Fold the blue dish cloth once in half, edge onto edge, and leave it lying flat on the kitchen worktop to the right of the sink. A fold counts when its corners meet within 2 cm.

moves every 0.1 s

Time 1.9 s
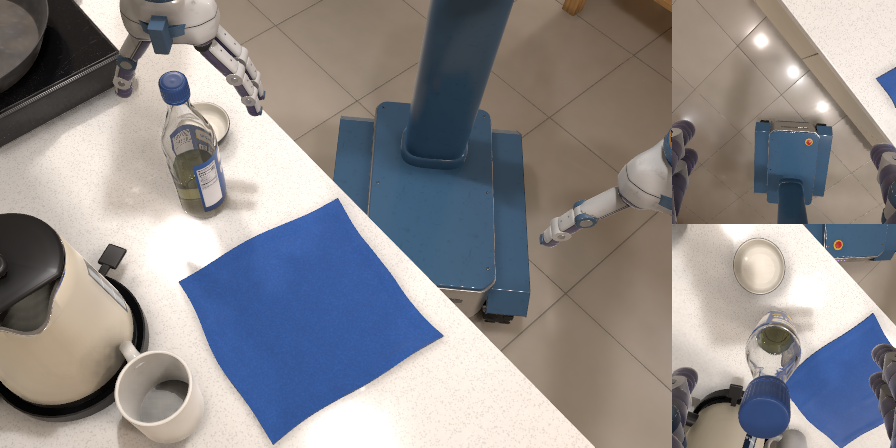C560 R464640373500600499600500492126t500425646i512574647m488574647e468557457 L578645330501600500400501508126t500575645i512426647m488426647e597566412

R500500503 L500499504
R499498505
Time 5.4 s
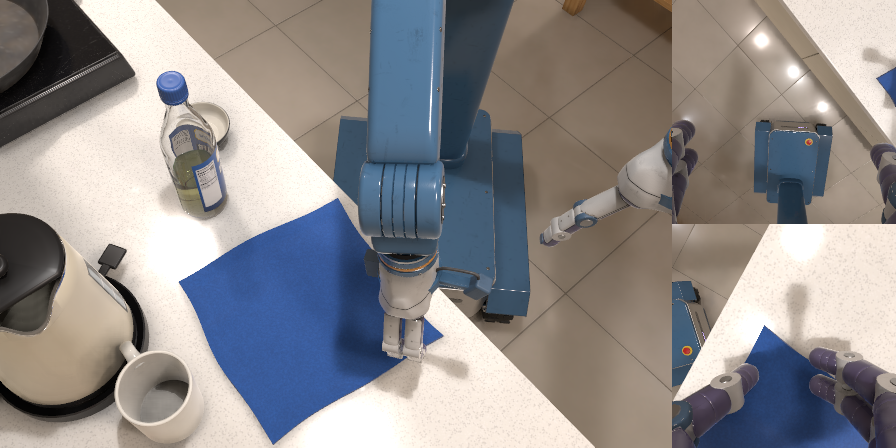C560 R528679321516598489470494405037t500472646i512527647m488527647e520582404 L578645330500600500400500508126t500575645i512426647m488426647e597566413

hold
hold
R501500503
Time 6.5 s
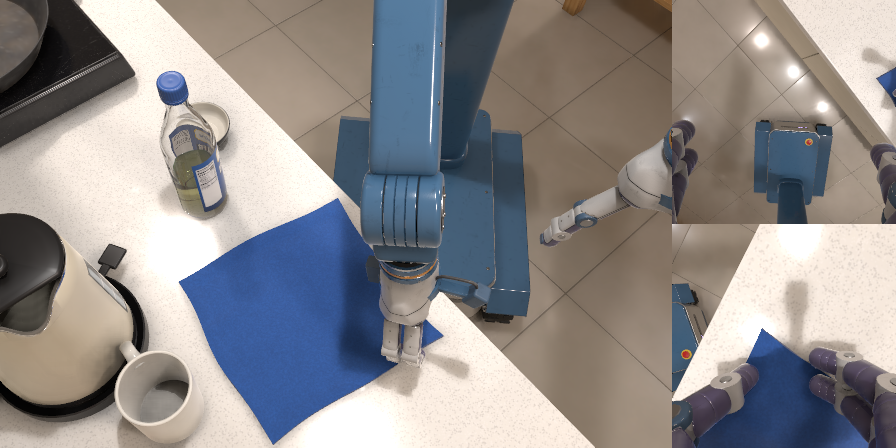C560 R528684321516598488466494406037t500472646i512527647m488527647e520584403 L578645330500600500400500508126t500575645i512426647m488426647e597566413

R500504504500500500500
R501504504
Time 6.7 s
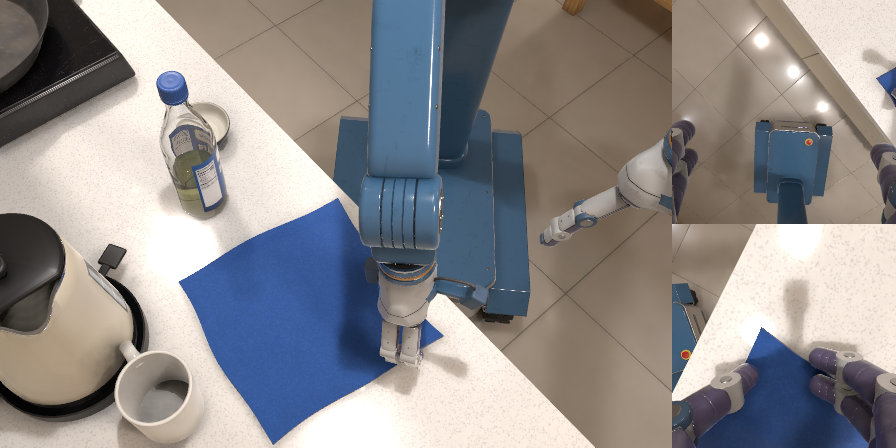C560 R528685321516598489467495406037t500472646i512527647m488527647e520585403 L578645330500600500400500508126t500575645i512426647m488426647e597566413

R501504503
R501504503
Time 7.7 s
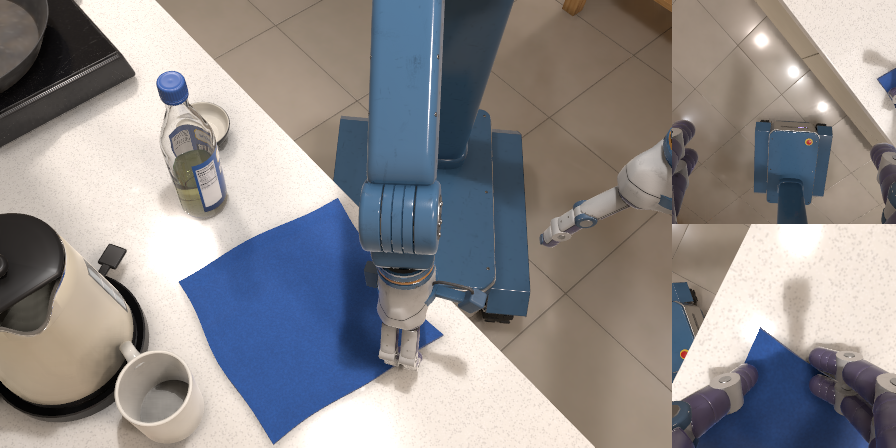C560 R528687321516598489467495406038t500472645i512527647m488527646e520586402 L578645330500600500400500508126t500575645i512426647m488426647e597567412

hold
Rt500505500i500495500m500496500
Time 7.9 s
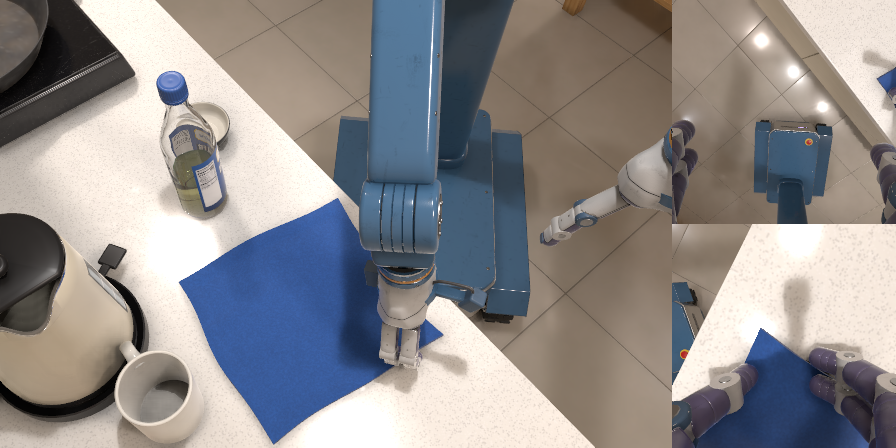C560 R528687321516598489467495406038t500472645i512527647m488527646e520586402 L578645330500600500400500508126t500575645i512426647m488426647e597566413

R501500502
R502501502m500495500
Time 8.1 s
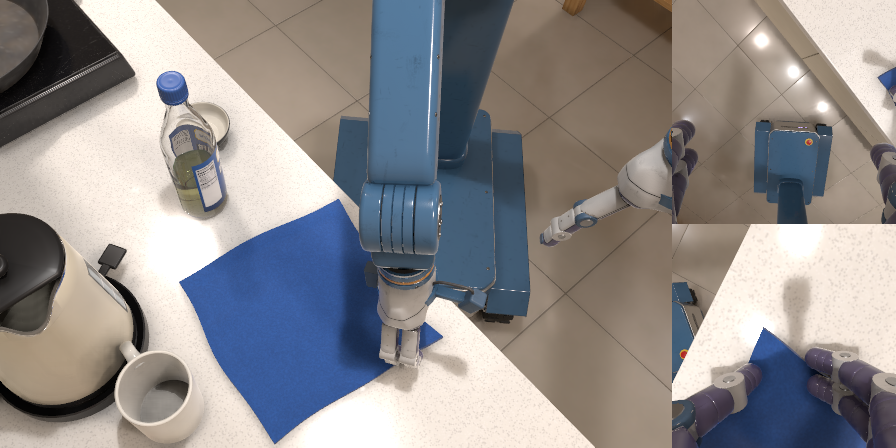C560 R528687321516598489467495406031t500476645i512523647m488524646e520586402 L578645330500600500400500508126t500575645i512426647m488426647e597566413

R502501503t500505500i500495500m500496500
Rt500505500i500495500m500496500
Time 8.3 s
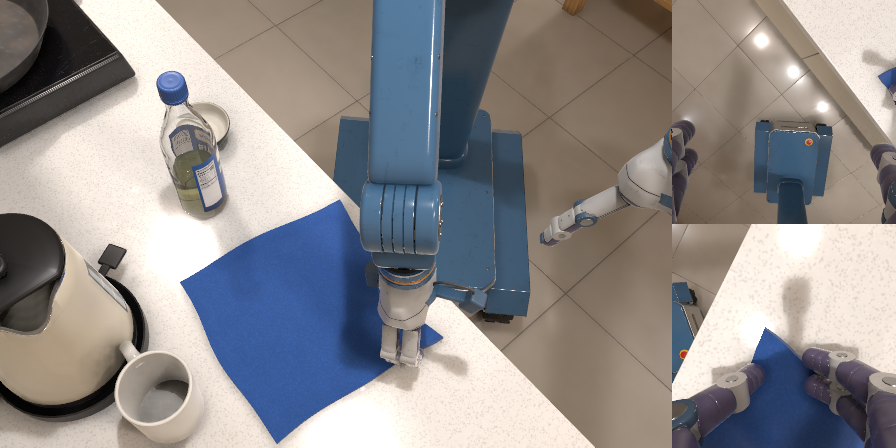C560 R528687321516598489467494406027t500478645i512521647m488522646e520586402 L578645330500600500400500508126t500575645i512426647m488426647e597566413

R501501503i500495500m500496500
Rt500505500i500495500m500496500
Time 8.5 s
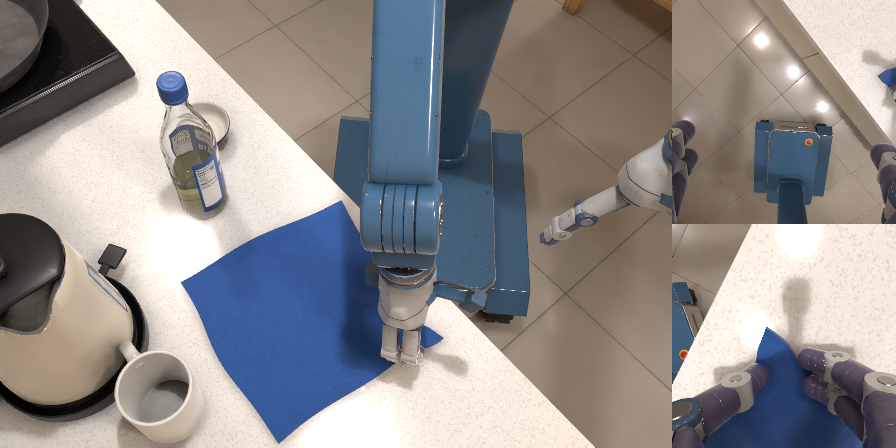C560 R528687321516598489467494406022t500480645i512518647m488521646e520586402 L578645330500600500400500508126t500575645i512426647m488426647e597566413

Rt500505500i500495500m500496500
R501502503i500495500
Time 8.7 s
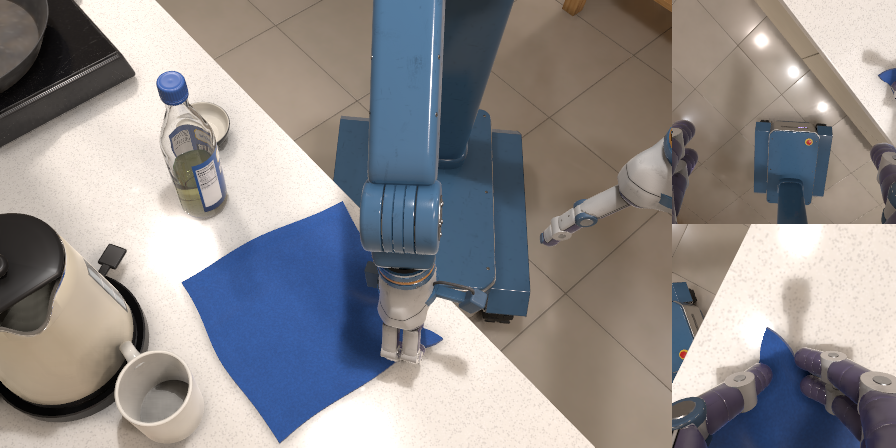C560 R528687321516598489467494406017t500483645i512515647m488519646e520586402 L578645330500600500400500508126t500575645i512426647m488426647e597566412

Rt500504500i500495500m500501500
Rt500504500i500495500
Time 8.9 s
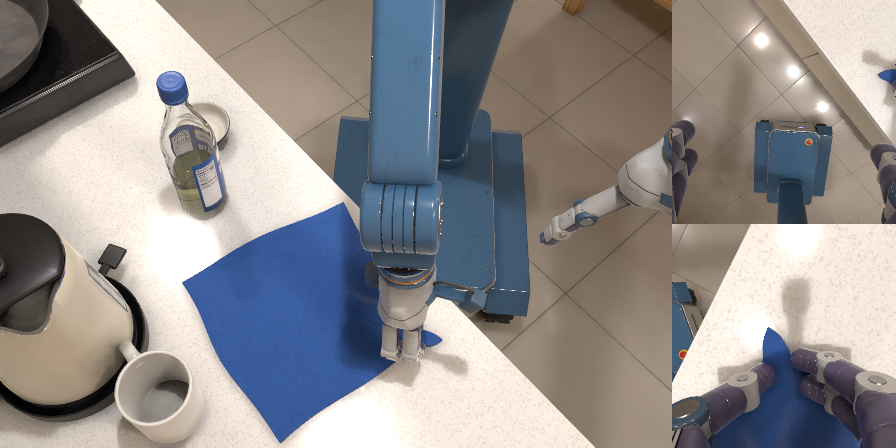C560 R528687321516598488467494406013t500485645i512513647m488519646e520586402 L578645331500600500400500508126t500575645i512426647m488426647e597566412

R501501503t500504500i500495500m500502501
Rt500504500i500495500
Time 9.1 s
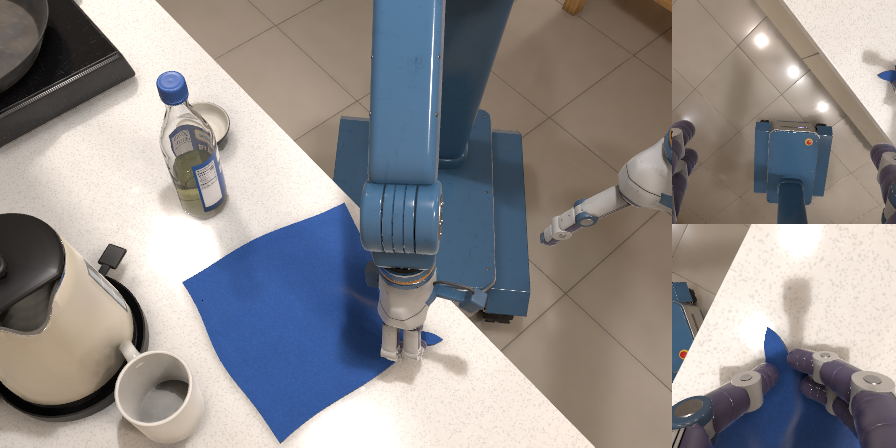C560 R528687321516598489467494406010t500488645i512510647m488520646e520586402 L578645330500600500400500508126t500575645i512426647m488426647e597566412

R501502503t500504500i500495500m500502501
Rt500504500i500494500
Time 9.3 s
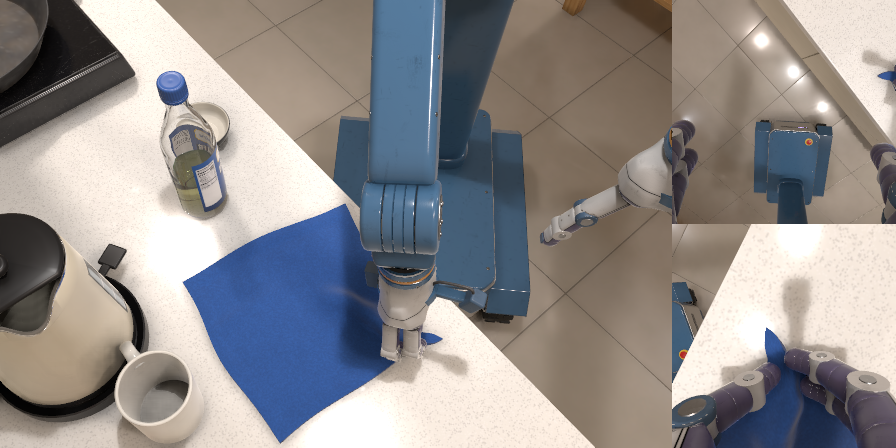C560 R528687321516598488467494406007t500490645i512508647m488520646e520586402 L578645331500600500400500508126t500575645i512426647m488426647e597566412

Rt500505500i500494499
R501501502t500505500i500493499
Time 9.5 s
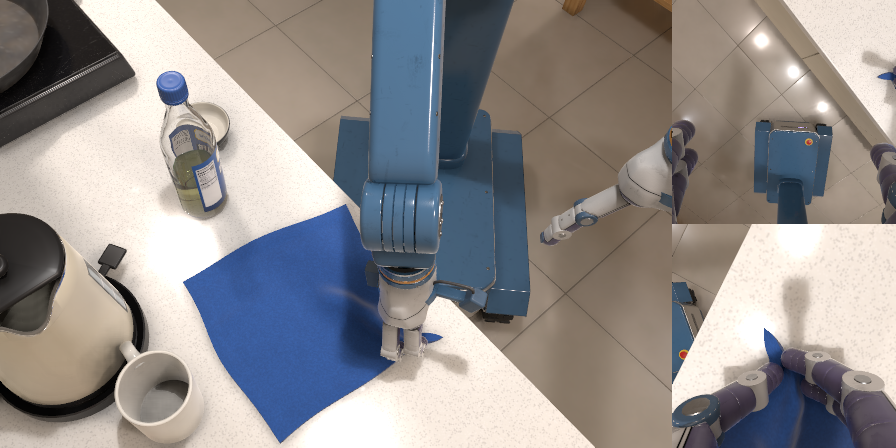C560 R528687321516598488467494406004t500491646i512506647m488520646e520586402 L578645331500600500400500508126t500575645i512426647m488426647e597566412

Rt500505500i500494499
R501502502t500505500
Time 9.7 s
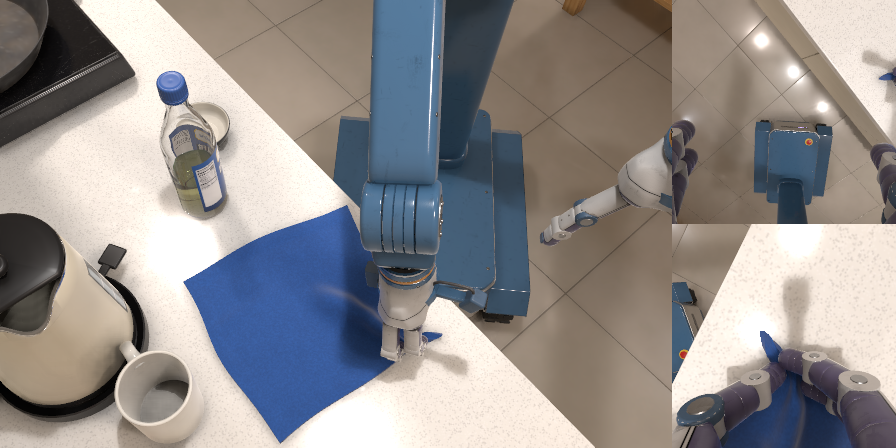C560 R528687321516598489467494406002t500493646i512504648m488520646e520586402 L578645330500600500400500508126t500575645i512426647m488426647e597566412

Rt500506500
Rt500509496i500491496m500495499
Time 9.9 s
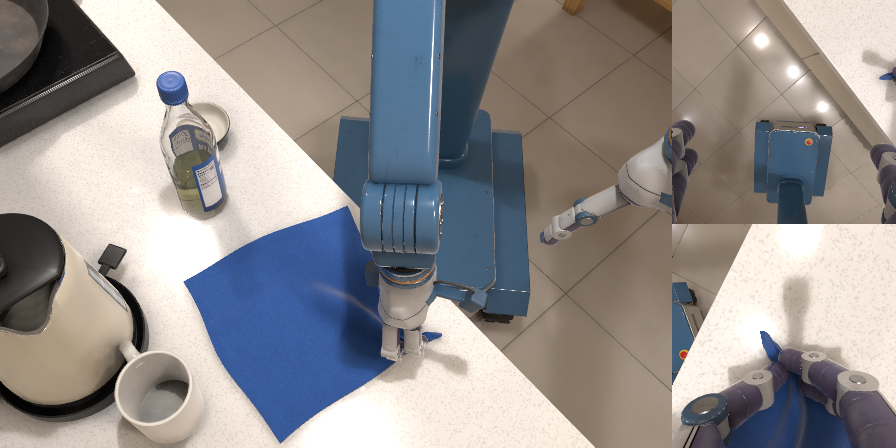C560 R528687321516598489467494406000t500495647i512504648m488520646e520586402 L578645331500600500400500508126t500575645i512426647m488426647e597566412

Rt500520488i500481490m500485495
R501502502t500529479i500473484m500476490
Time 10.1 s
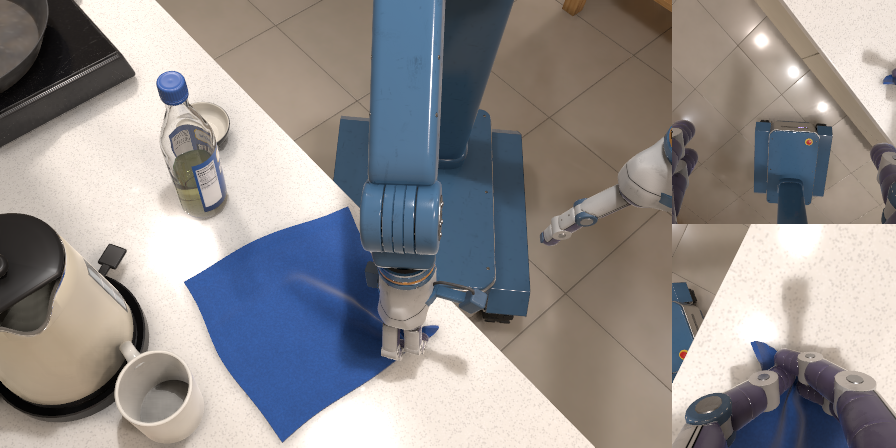C560 R528687321516598489467494406000t500501643i512500646m488515644e520586402 L578645330500600500400500508126t500575645i512426647m488426647e597566412

R501501503m500478491
Rt500522484m500484493
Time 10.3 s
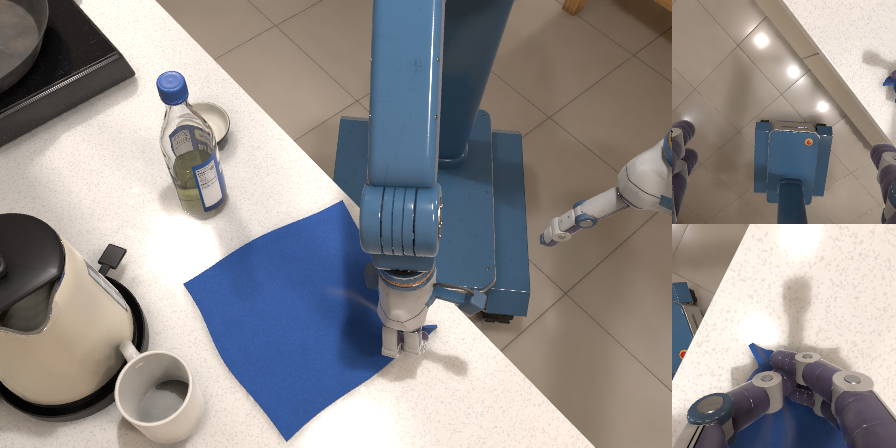C560 R528688321516598489467495406000t500503642i512498645m488507642e520586402 L578645330500600500400500508126t500575645i512426647m488426647e597567412

Rm500488495
Rt500518487i500482489m500490496
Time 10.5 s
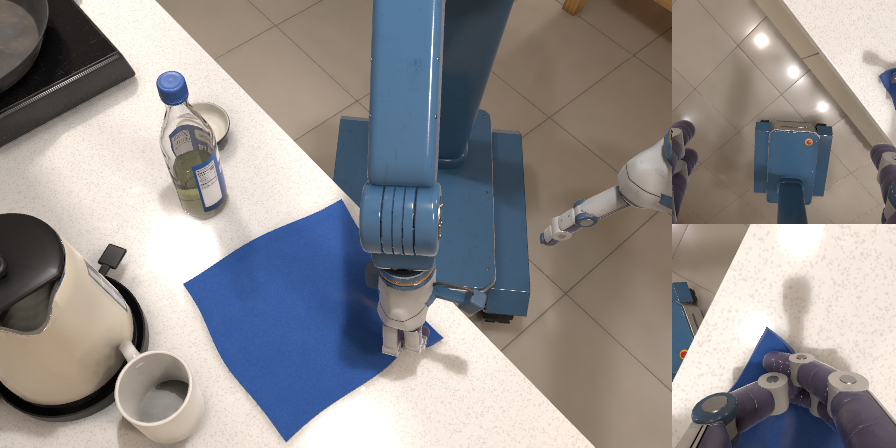C560 R528688321516598489467495406000t500508639i512493643m488505641e520586402 L578645330500600500400500508126t500575645i512426647m488426647e597566413

hold
hold
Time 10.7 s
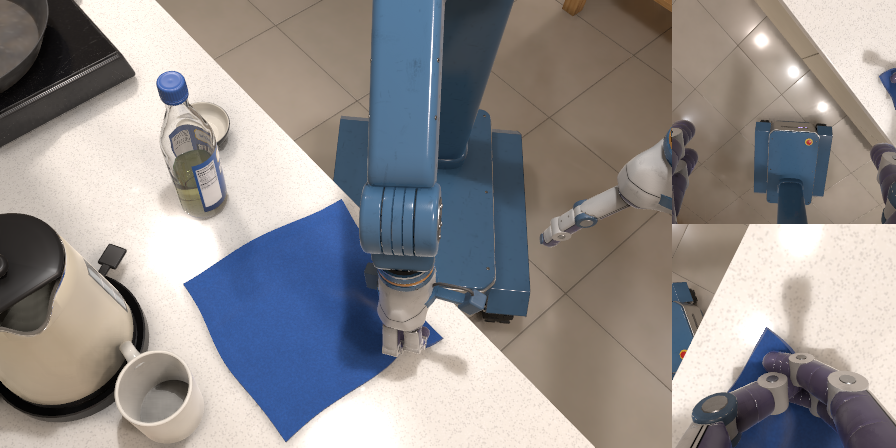C560 R528688321516598489467495406000t500508640i512493643m488505641e520586402 L578645330500600500400500508126t500575645i512426647m488426647e597566413

R501494503t500515489i500486492
R501490503t500501497i500500498m500499500
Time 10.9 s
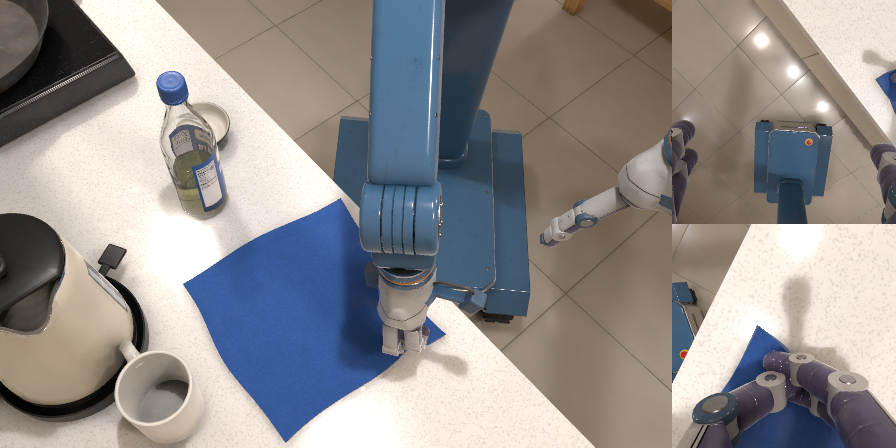C560 R528686321516598489467495406000t500508640i512494643m488505642e520586402 L578645330500600500400500508126t500575645i512426647m488426647e597566413

R501489503t500480504i500520503m500513504
R501490503t500467506i500526503m500521505
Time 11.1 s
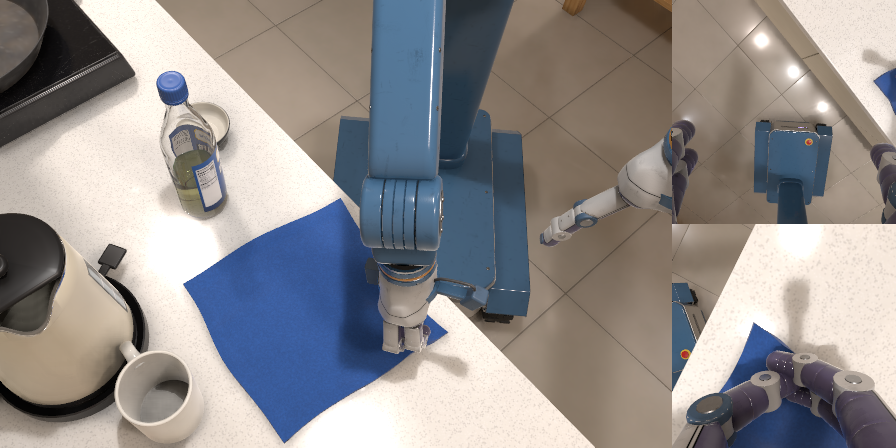C560 R528685321516598489467495406000t500504639i512496641m488508642e520585403 L578645330500600500400500508126t500575645i512426647m488426647e597566413

R501490503t500469506
R501492503t500474506
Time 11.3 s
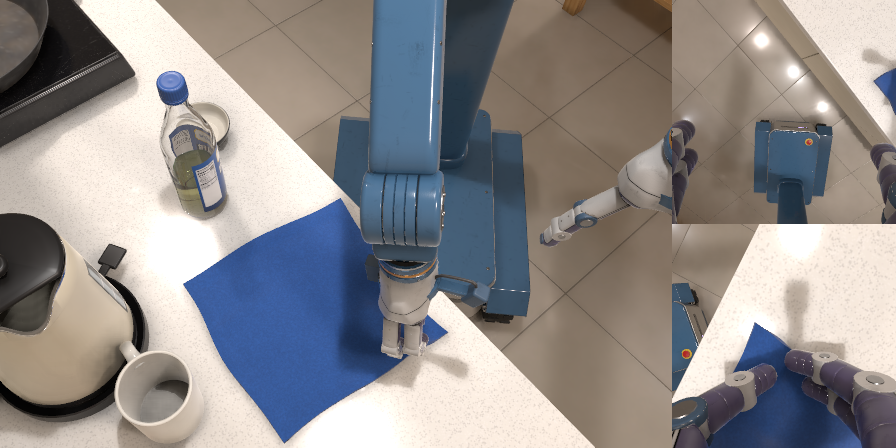C560 R528683321516598489467495406020t500481645i512513645m488523646e520584403 L578645330500600500400500508126t500575645i512426647m488426647e597566413

R501496503t500486502i500518503
R501498503i500511501
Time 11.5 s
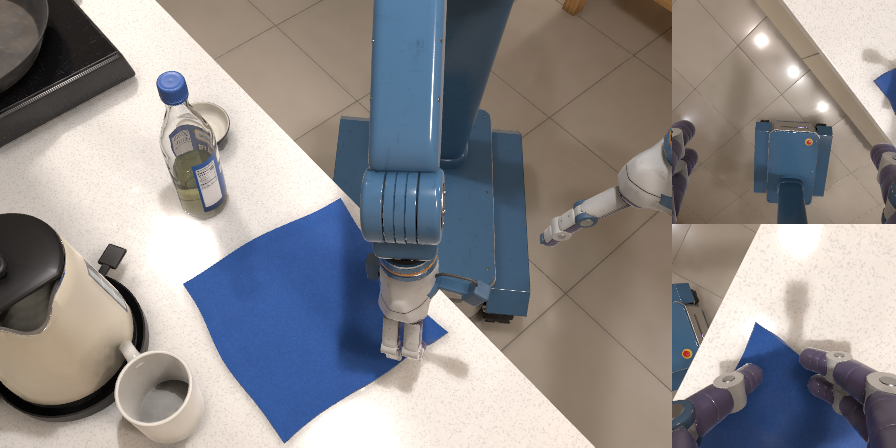C560 R528682321516598489467495406033t500474645i512522646m488526647e520583404 L578645330500600500400500508126t500575645i512426647m488426647e597566413

hold
Rm500501500
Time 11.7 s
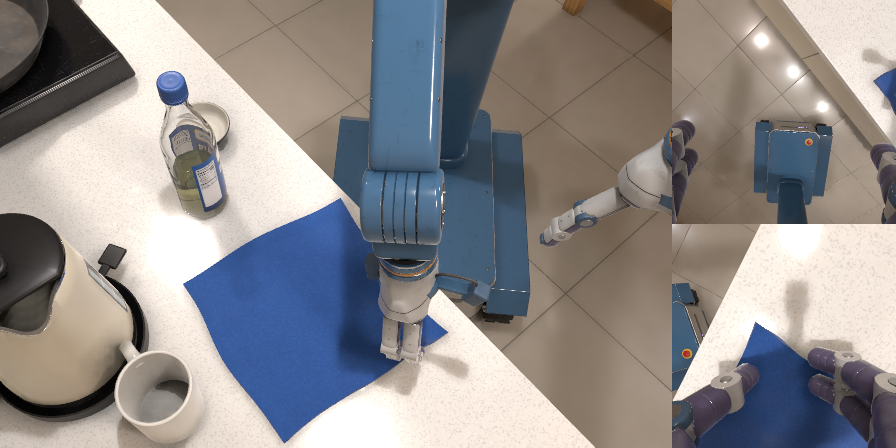C560 R528682321516598489467495406037t500472646i512526647m488526647e520583404 L578645330500600500400500508126t500575645i512426647m488426647e597566413

R501500503
R503505505499498499500
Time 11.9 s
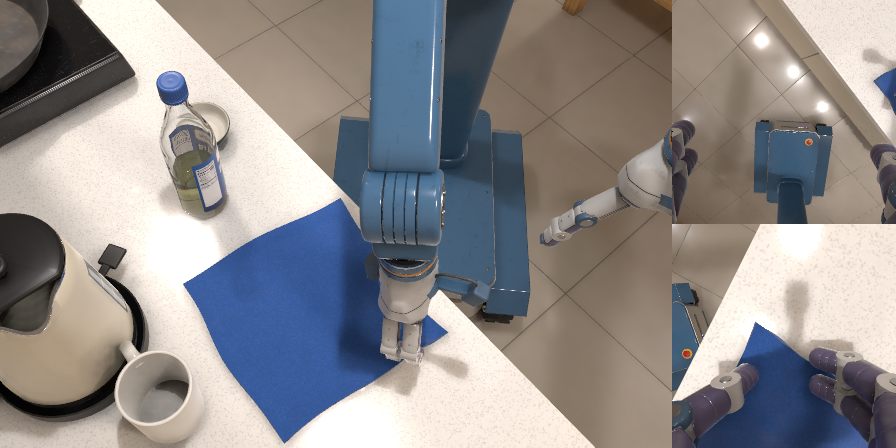C560 R528683321516598489467494406038t500472646i512527647m488527647e520584404 L578645330500600500400500508126t500575645i512426647m488426647e597566413

R504510507499496499500
R504508506
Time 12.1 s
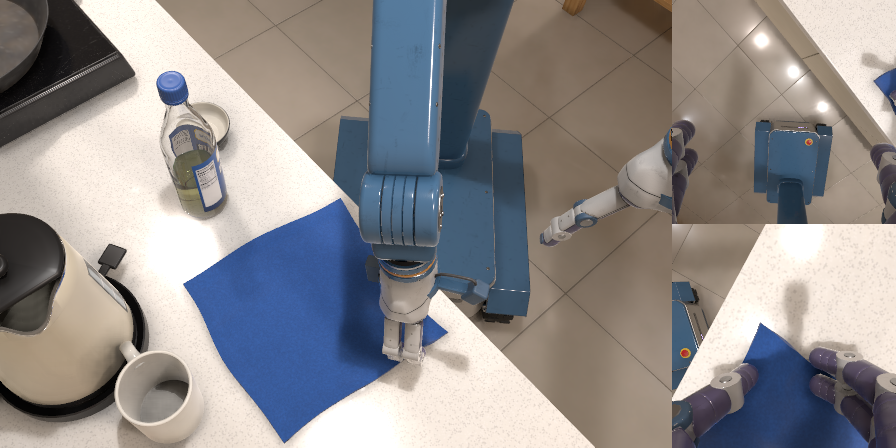C560 R529685322517598489470494405038t500472646i512527647m488527647e520584403 L578645330500600500400500508126t500575645i512426647m488426647e597566413

R503505504
R502502503
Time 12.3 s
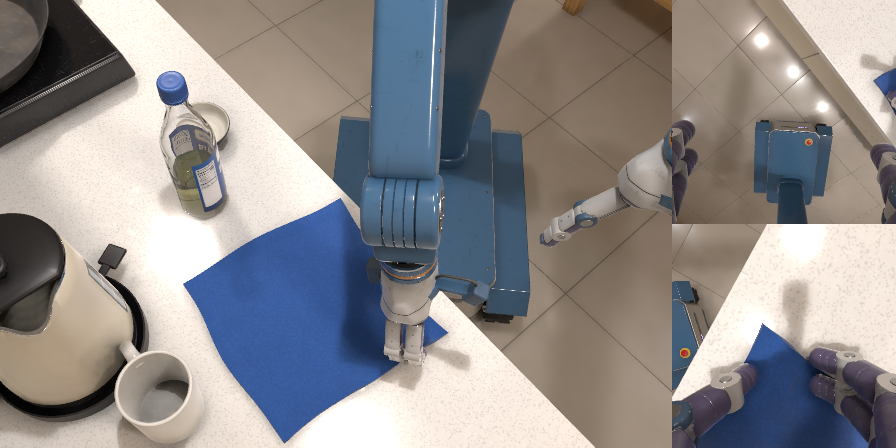C560 R529686322517598489470494405038t500472646i512527647m488527647e520585403 L578645330500600500400500508126t500575645i512426647m488426647e597566413

R502502503
R502502502
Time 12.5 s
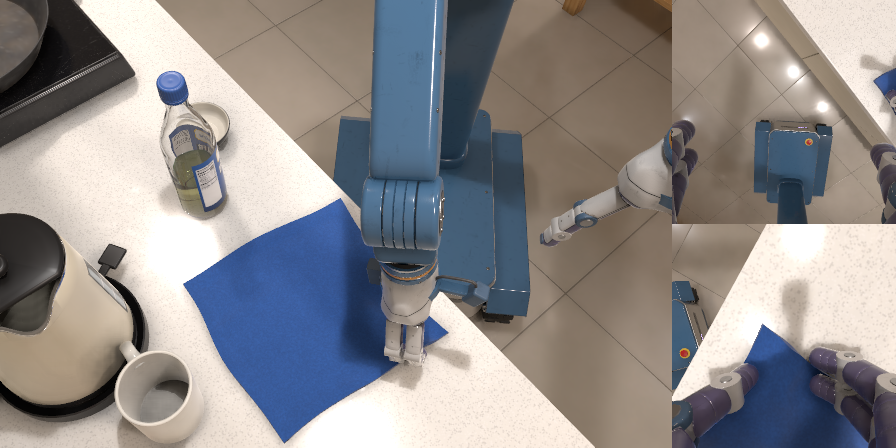C560 R529687322517598489470494405038t500472646i512527647m488527647e520585403 L578645330500600500400500508126t500575645i512426647m488426647e597566413

R502503502
hold
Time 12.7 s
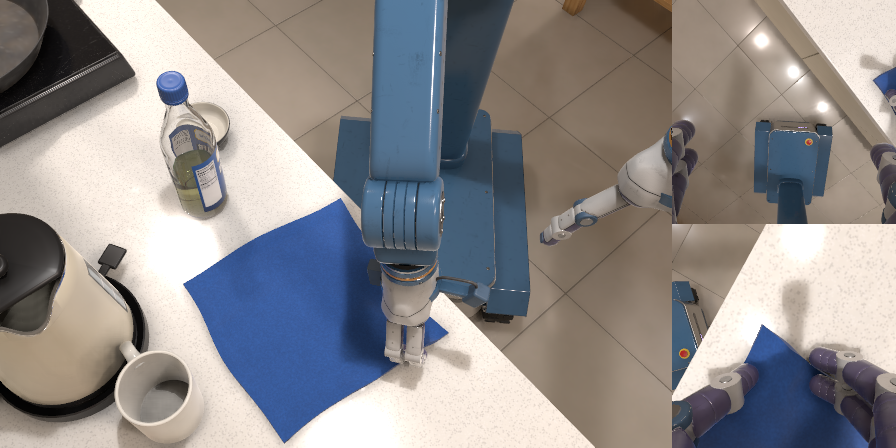C560 R529687322517598489470494405037t500472645i512527647m488527647e520585403 L578645331500600500400500508126t500575645i512426647m488426647e597566413

R501503503
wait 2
Rt500499500
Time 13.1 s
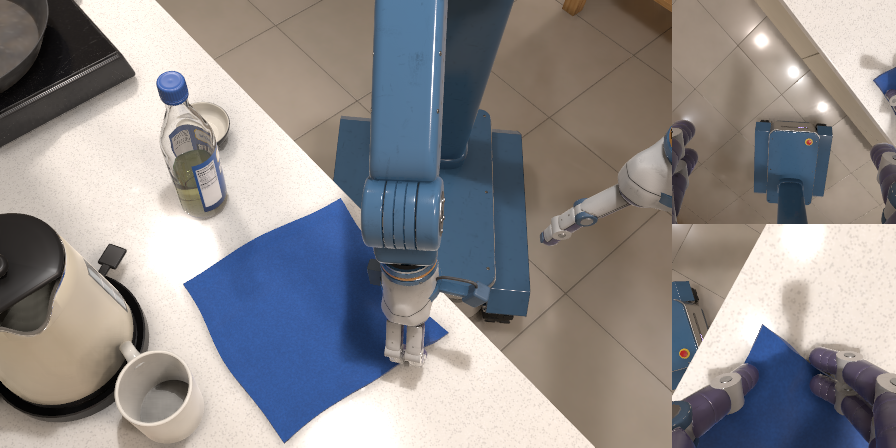C560 R529687322517598489470494405037t500472645i512527647m488527647e520585403 L578645331500600500400500508126t500575645i512426647m488426647e597566412

hold
hold
Rt500504500i500495500m500495500
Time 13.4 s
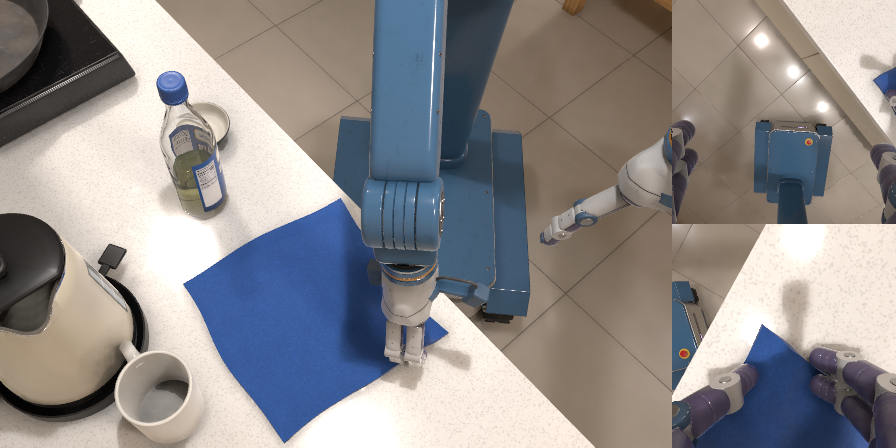C560 R529687322517598489470494405038t500472645i512527647m488527646e520585403 L578645331500600500400500508126t500575645i512426647m488426647e597566412

hold
Ri500495500
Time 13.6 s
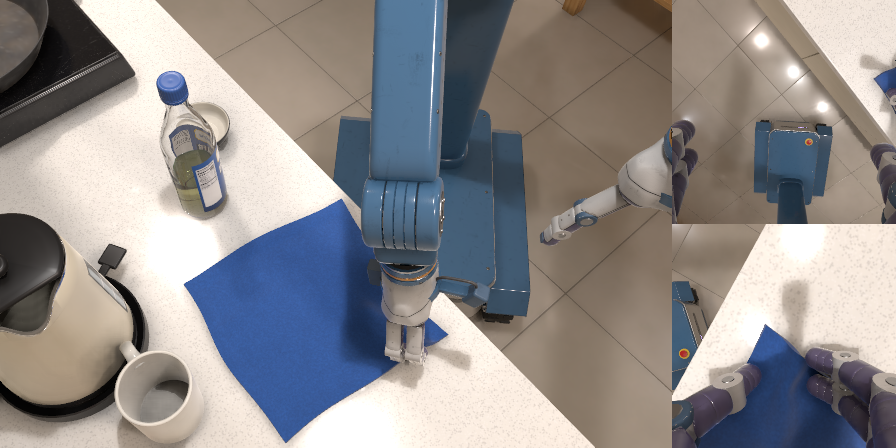C560 R529687322517598488470494405032t500475645i512523647m488524646e520585403 L578645331500600500400500508126t500575645i512426647m488426647e597566412

R501503502t500504500i500495500m500495500
Rt500504500i500495500m500495500
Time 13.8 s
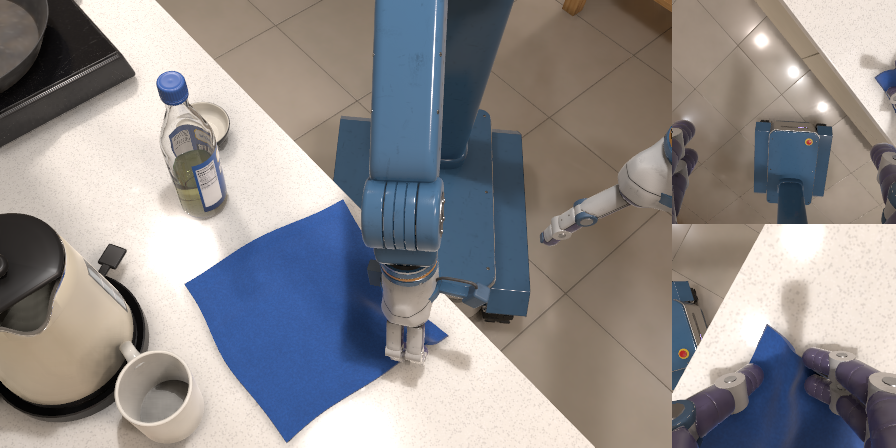C560 R529687322517598488470494405028t500477645i512521647m488522646e520586402 L578645331500600500400500508126t500575645i512426647m488426647e597566412

Ri500495500
Rt500503501i500495500m500496501
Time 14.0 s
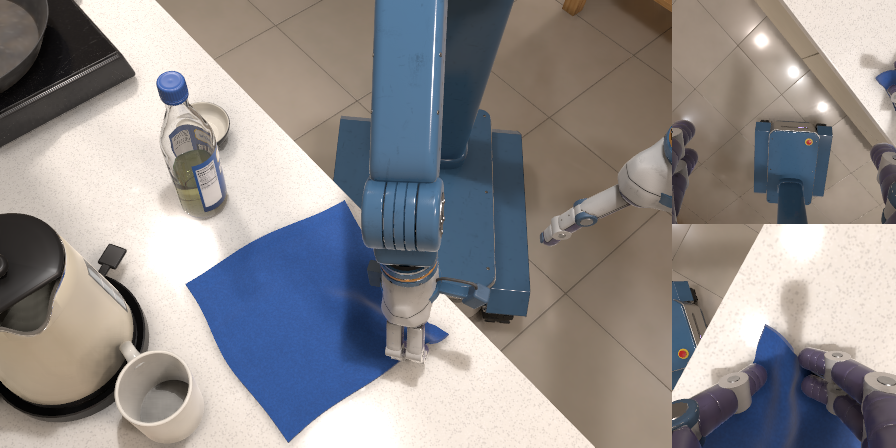C560 R529687322517598488470494405023t500479645i512518647m488520646e520586402 L578645330500600500400500508126t500575645i512426647m488426647e597566412

R502503504t500503501i500495500m500496501
Rt500504501i500495500m500496501
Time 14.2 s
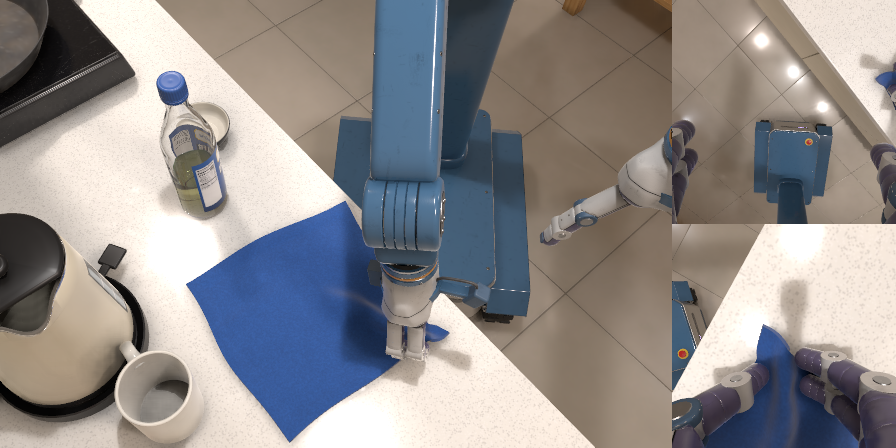C560 R529687322517598488470494405019t500481645i512515647m488519647e521585403 L578645331500600500400500508126t500575645i512426647m488426647e597566412

Rt500505500i500495500m500495500
R501504503t500505500i500495500m500494500
